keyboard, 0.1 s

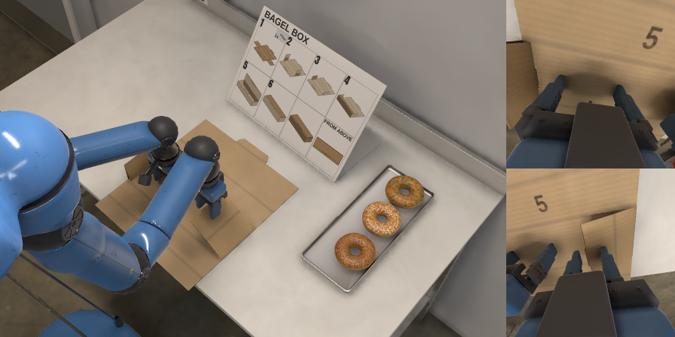R -107 1290 819, 1 100 0, 73 -1 -68, 38. L -209 1341 919, 0 100 0, 74 0 -68, 94. Base. Camera 1356, 0 81 59, 100 0 0

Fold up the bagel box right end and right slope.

R> a2 f5 w2
